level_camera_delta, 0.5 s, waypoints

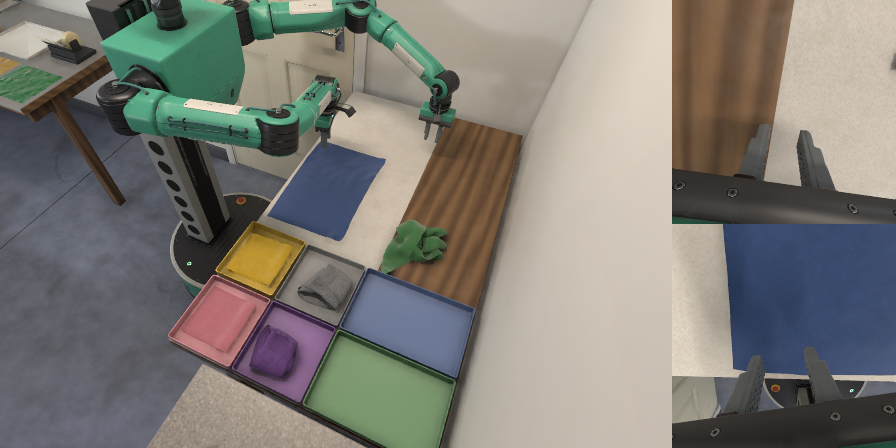R -35 934 1111, -1 100 -1, -21 -2 -98, 41. L 340 919 1106, 0 100 0, -91 0 42, 28. Base. Camera 1013, 0 79 61, 100 0 0

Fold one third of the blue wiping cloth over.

R491508564502525500505 L500500500 B500500500
